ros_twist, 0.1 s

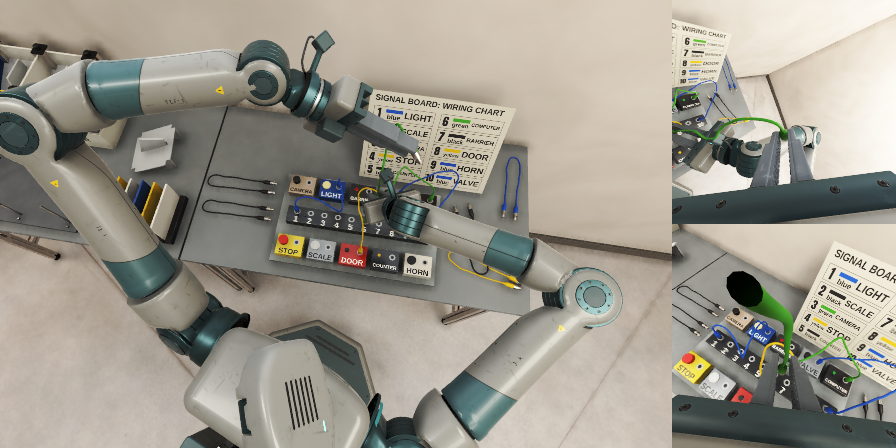R 565 62 246, 40 41 -82, 71 -70 0, 18. L 509 16 607, 30 -81 -51, 0 -53 85, 13. Base. Camera 150 -53 1157, 30 17 -94, 50 -87 0

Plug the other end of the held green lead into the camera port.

right_twist: {linear: {x: -0.001, y: -0.004, z: 0.003}, angular: {x: 0.00, y: 0.00, z: 0.00}}
right_gripper: {position: 0.000}
left_twist: {linear: {x: 0.000, y: 0.000, z: 0.000}, angular: {x: 0.00, y: 0.00, z: 0.00}}
left_gripper: {position: 0.000}
cmd_vel: {linear: {x: 0.000, y: 0.000}, angular: {z: 0.00}}
